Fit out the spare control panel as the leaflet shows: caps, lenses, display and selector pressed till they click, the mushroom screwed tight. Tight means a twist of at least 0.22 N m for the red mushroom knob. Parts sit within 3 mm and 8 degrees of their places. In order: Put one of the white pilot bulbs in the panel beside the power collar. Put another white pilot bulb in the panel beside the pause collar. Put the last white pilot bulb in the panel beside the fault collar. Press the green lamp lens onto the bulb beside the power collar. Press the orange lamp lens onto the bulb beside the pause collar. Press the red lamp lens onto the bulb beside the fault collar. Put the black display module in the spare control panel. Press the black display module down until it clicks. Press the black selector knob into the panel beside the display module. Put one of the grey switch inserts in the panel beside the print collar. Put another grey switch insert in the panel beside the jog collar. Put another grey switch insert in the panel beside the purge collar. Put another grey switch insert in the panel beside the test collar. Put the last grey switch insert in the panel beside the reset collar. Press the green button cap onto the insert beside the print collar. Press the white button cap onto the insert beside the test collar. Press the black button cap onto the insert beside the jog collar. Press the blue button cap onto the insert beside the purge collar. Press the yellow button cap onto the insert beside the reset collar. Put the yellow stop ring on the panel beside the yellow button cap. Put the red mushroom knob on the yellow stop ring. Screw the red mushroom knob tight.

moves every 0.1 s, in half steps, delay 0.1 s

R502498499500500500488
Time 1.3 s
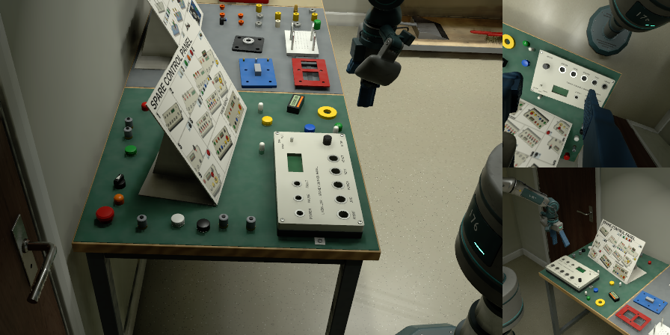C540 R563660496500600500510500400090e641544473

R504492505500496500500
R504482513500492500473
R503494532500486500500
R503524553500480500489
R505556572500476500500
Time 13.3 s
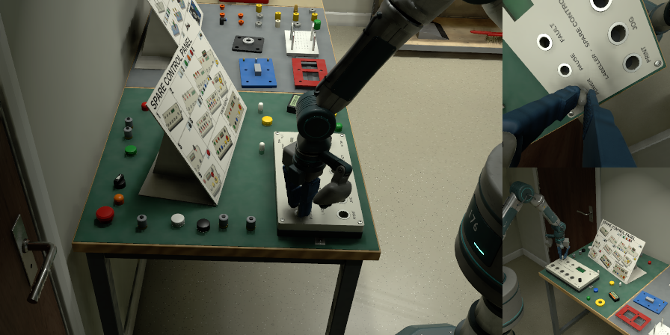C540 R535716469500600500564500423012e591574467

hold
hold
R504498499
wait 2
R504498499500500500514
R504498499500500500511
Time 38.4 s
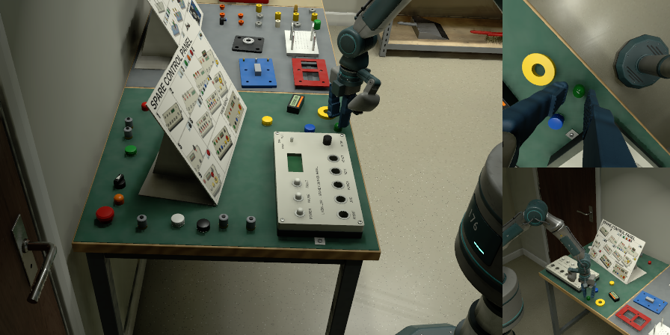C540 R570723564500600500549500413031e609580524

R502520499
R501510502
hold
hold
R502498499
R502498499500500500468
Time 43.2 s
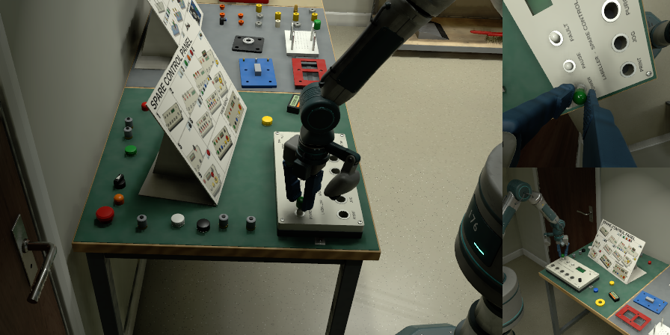C540 R535710469500600500576500435021e594570467

R500508500
R500510500
R502510501
R504510501
R504510499
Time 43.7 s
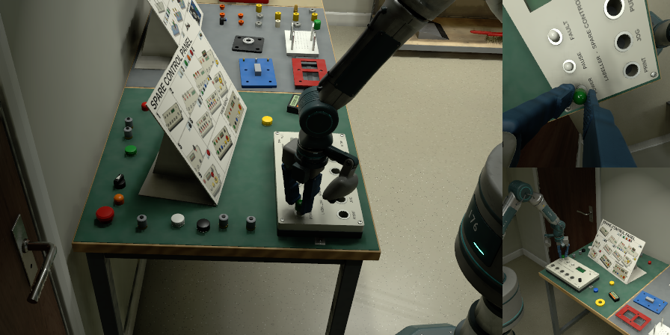C540 R535713469500600500576500435021e593571467

R502510499
R502510499
R502510499
R502510499
R502506499
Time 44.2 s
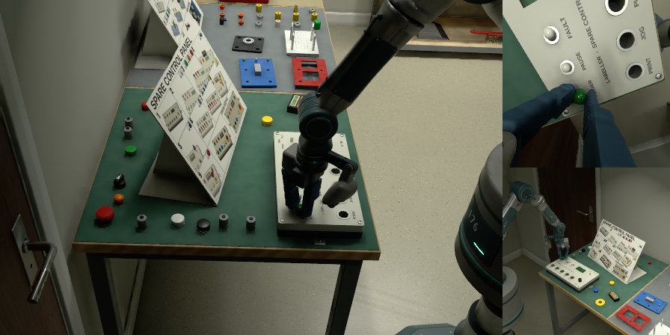C540 R535716469500600500576500435021e591573467

hold
hold
R502500499
R502498499
R502496499
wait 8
R502496499502500501515
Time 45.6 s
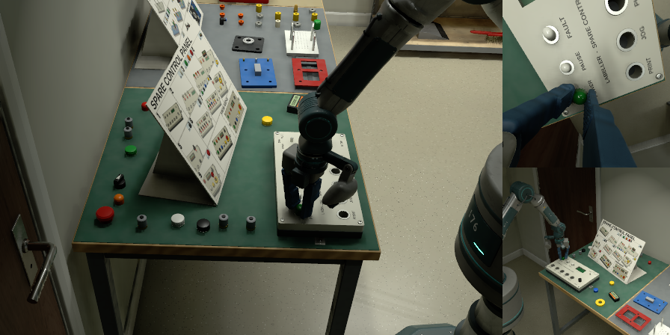C540 R535716469500600500576500435021e591573467

R502496499502500501511
hold
R502498499
hold
hold
R504496499
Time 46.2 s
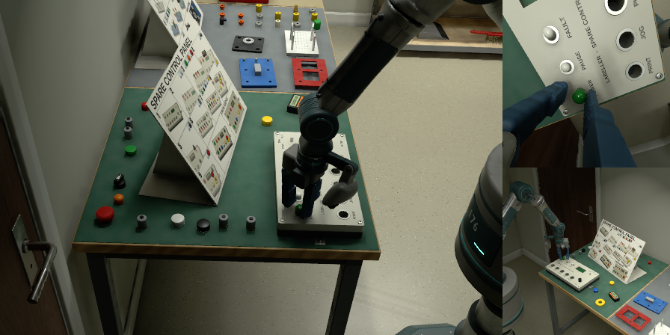C540 R535716469500600501576501435032e591573467

R506490498
R506474498
R500460494
R480460477
R461476455
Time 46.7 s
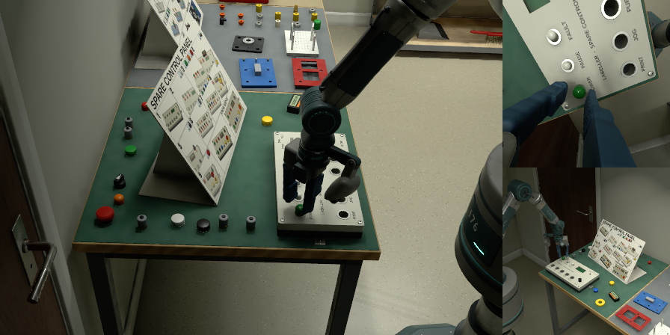C540 R535710467499600501576501435032e594570466

R441504434
R431528423
R427544417
R427546417498500501500
R427546417
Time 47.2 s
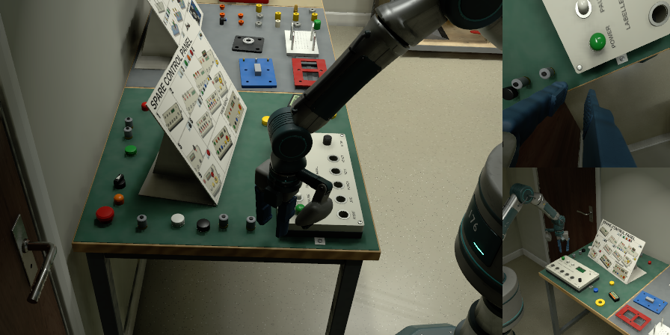C540 R519715451500600501576500435032e586579458

R428546419
R428548419
R428548421
R438540431
R452532445
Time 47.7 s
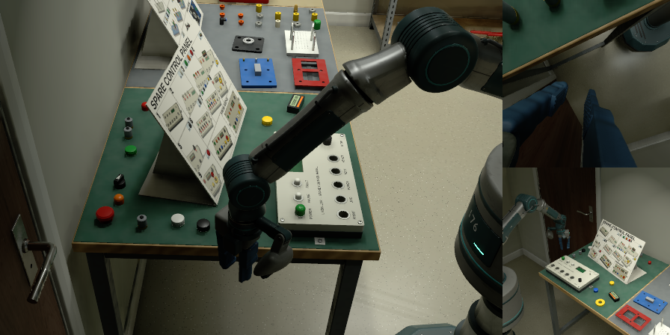C540 R499728429501600501576500435032e573605445

R474516468
hold
R499496502
hold
hold
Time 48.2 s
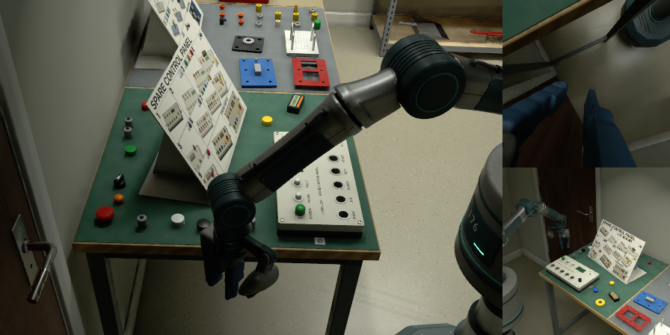C540 R495731425500600500576500435032e572611443

hold
hold
hold
R501496504
hold
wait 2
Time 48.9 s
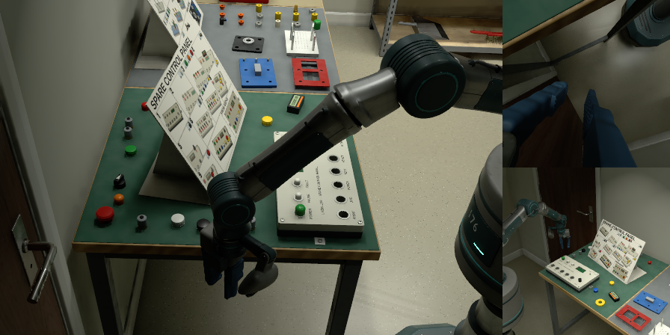C540 R495731426500600500576500435032e572611443

hold
R502492501e498504499
R502482501e498494499
R502466501e498480499
R502456501e498470499
R502446501e498462499
R502444501e498460499
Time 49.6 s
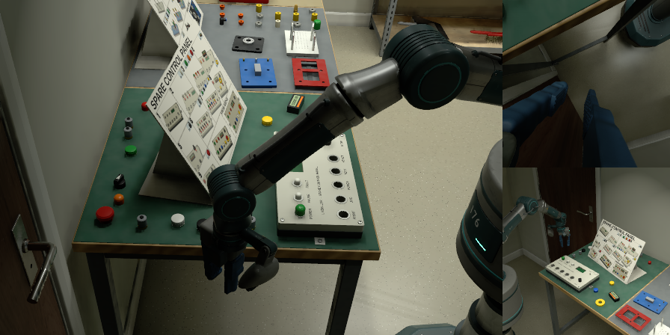C540 R495724426500600500576500435032e572603443

R502448501e498462499
R502450501e498464499
R502454501e496468499
R502454501e498468499
R502460501e496472499
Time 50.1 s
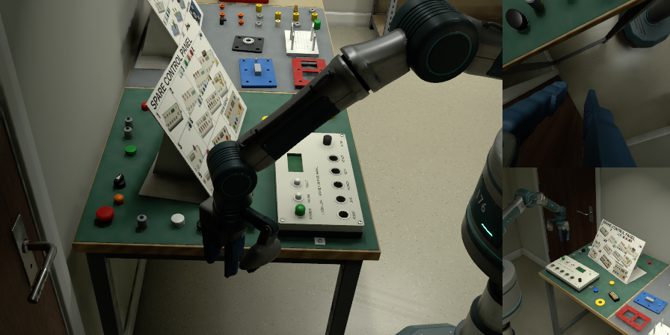C540 R495712426500600500576500435032e572591443

R502458501e496470499
R502454501e496468499
R502454501e498468499
R502458501e496470499
R502456501e496468499
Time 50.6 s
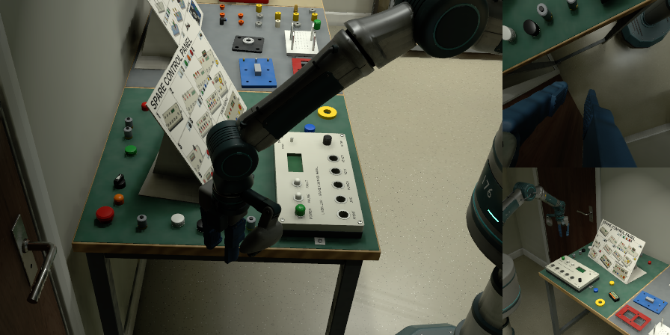C540 R495701426500600500576500435032e572581443

R502452501e496464499
R502448501e498462499
R502450501e498464499
R502452501e496466499
R502458501e496470499
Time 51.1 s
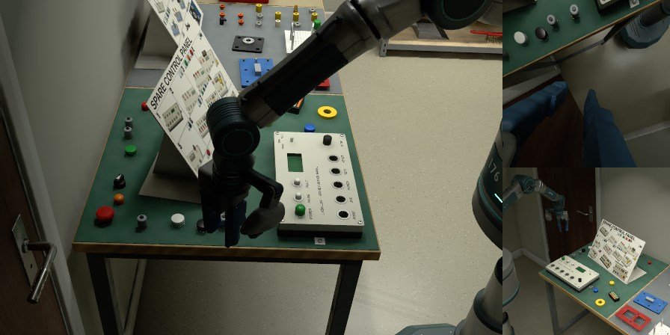C540 R495690426500600500576500435032e572569443

R502468501e493478498
R502482501
hold
hold
hold
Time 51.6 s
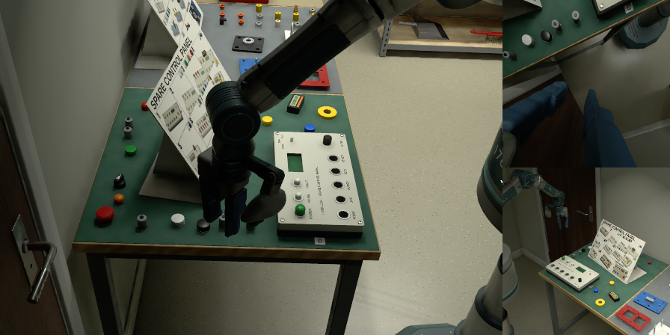C540 R495685426500600500576500435032e572565443

hold
hold
hold
B503496500
B509488500
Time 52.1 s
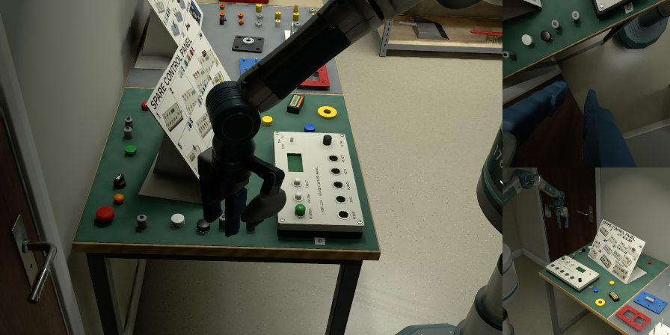C540 R495685426500600500576500435032e572565443

B516479500
B523470500
B528463501
B533456501
R504496501 B538450501
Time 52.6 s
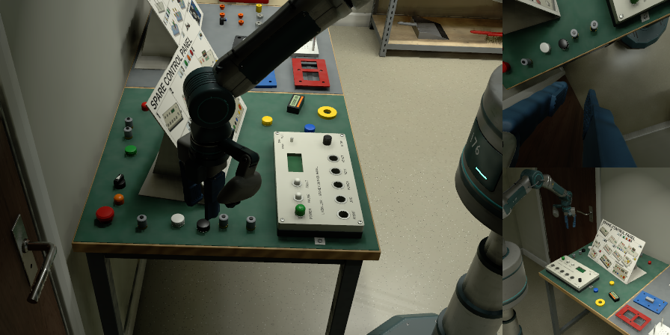C540 R482685440500600500576500435032e558565458

B541446500
B543443500
B544442500
B545441501
B543443501
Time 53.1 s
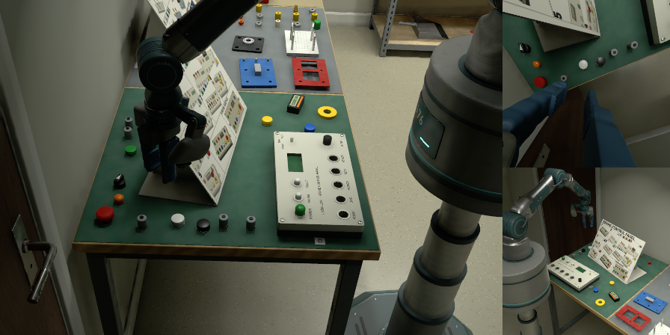C540 R458685466500600500576500435032e534565483

B540446501
B537451500
B533457500
B528464500
B521472501
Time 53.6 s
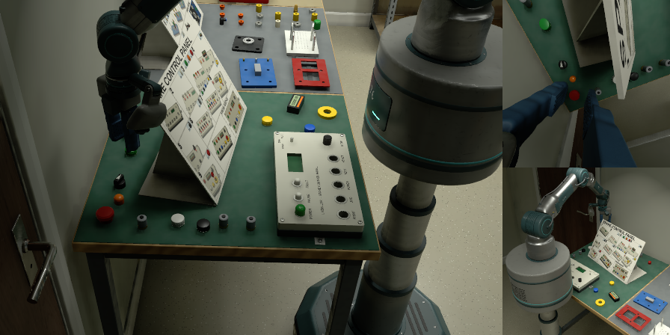C540 R439685486500600500576500435032e517564501

B515481501
B508490500
hold
hold
hold
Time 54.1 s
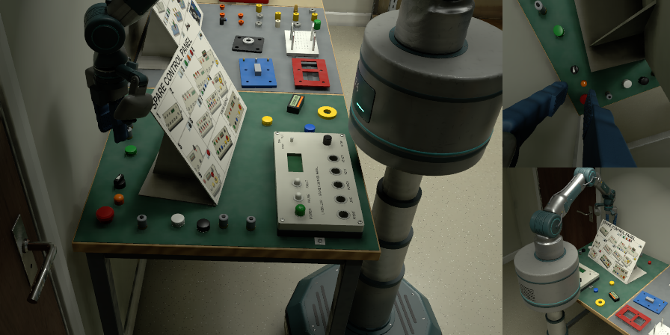C540 R433685491500600500576500435032e510564509

hold
hold
hold
hold
R497518497
R490540495
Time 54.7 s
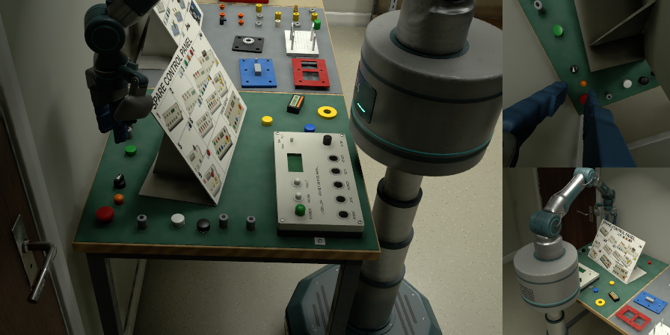C540 R433685491500600500576500435032e510565509

R482568489
R479582485
R484598482
R492600480
R509582483
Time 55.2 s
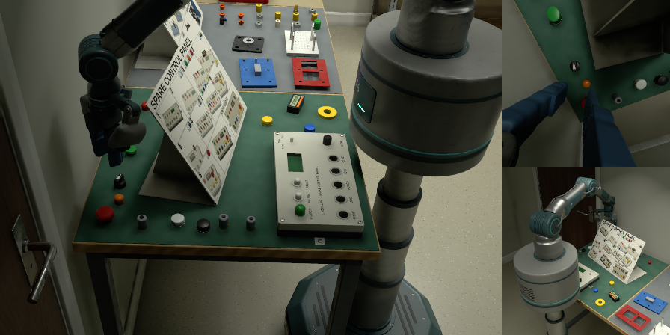C540 R429702488501600500576500435032e506584507

R523558487
R521532494
R512520498
R503510503
hold
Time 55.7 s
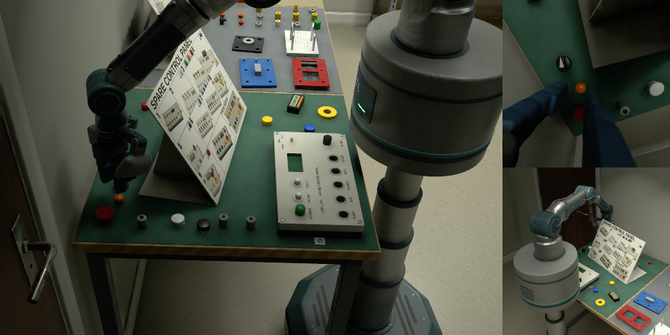C540 R431716485500600500576500435032e506595505

hold
R502494501
hold
hold
hold
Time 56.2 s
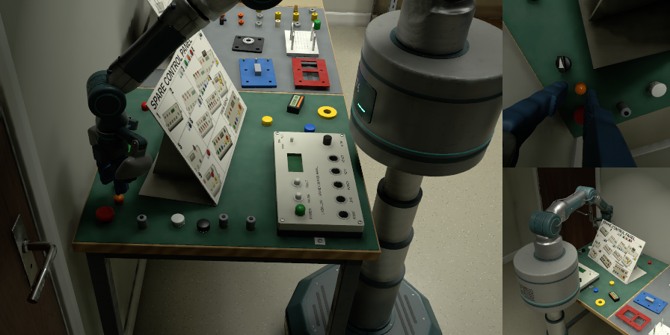C540 R431717485500600500576500435032e506595505

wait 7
R506512500
R506526498
R506532498
R502526499
R504524501
R505524503
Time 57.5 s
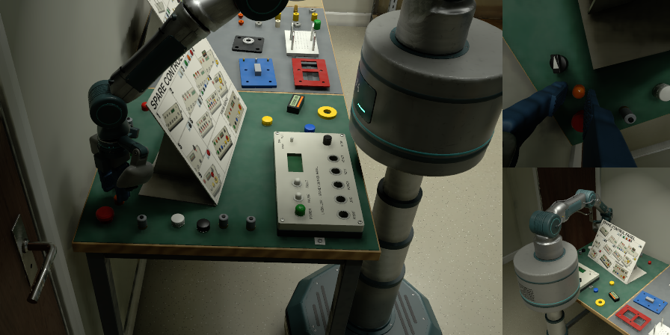C540 R431723485500600500576500435032e506601505

R502514501
hold
hold
R505496503
hold
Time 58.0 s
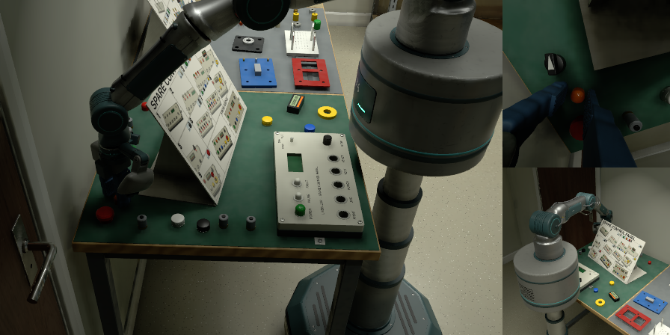C540 R431727485500600500576500435032e506605505

hold
R501498502
R499502504
R499508504
R501508504
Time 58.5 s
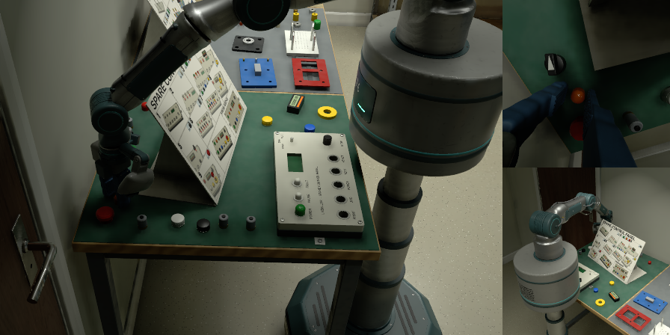C540 R431727485500600500576500435032e506607505

R502508501
R502496501
hold
hold
R505498503
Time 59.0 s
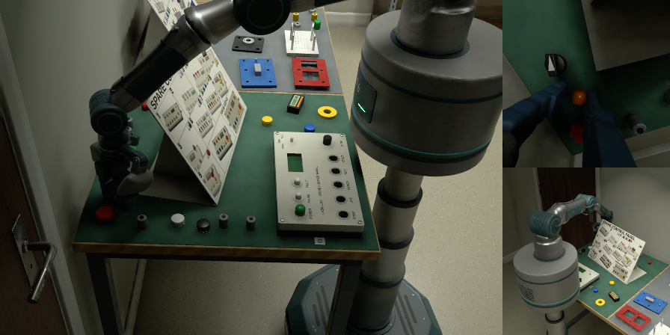C540 R431728485500600500576500435032e506608505

hold
hold
R505492503
R505490503500500500468
hold
